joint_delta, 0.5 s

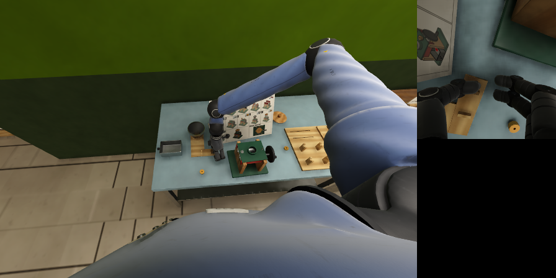R joints 81 32 -123 109 -59 -15 -25, 565 -158 6, -8 -1 -100, -98 -16 8, 26, tips 0 -25 158, 15 24 160, -15 24 160. Torso joints 921. Base. Camera 126 -20 889, 53 -11 -84, -20 -98 0

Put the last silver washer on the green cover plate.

R497509496507526448474496t500502500i500497499m500497499 B500500500
